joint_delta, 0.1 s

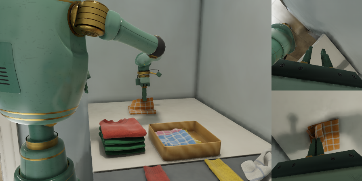R joints 74 27 -91 67 105 -96 -54, 528 -213 856, -8 -9 -99, -81 -57 12, 3. L joints 11 3 -34 121 49 -140 -21, 375 88 887, 30 0 -95, 91 -30 29, 30. Torso joints 380. Base. Camera -654 -786 1222, 86 46 -24, 47 -88 1

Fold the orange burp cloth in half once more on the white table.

R514524501539520478515502
